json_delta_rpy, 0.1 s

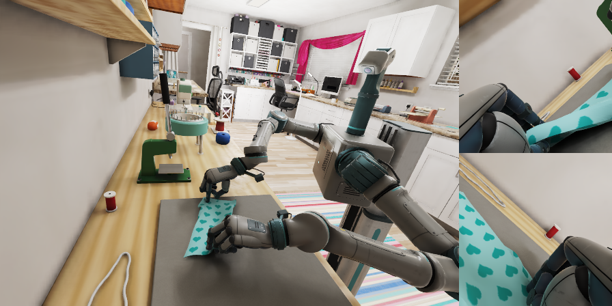R 536 285 22, 25 15 -96, 82 48 30, 0, tips 22 45 80, 18 50 119, 6 36 87, -8 31 78, -20 32 71. L 461 482 41, 61 11 -79, -78 -14 -62, 10, tips 15 -36 122, 24 -62 123, 6 -61 123, -9 -31 77, -18 -32 69. Camera 402 848 431, 13 -92 -37, -98 -19 11

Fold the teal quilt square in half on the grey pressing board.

{"left": {"position": {"x": 1.0, "y": -0.1, "z": -0.2}, "rotation": {"roll": 0.1, "pitch": -0.1, "yaw": 0.3}, "grip": 0.26, "thumb": {"thumb_x": -0.1, "thumb_y": 1.0, "thumb_z": 0.0}, "middle": {"middle_x": 0.0, "middle_y": -1.1, "middle_z": 0.0}}}
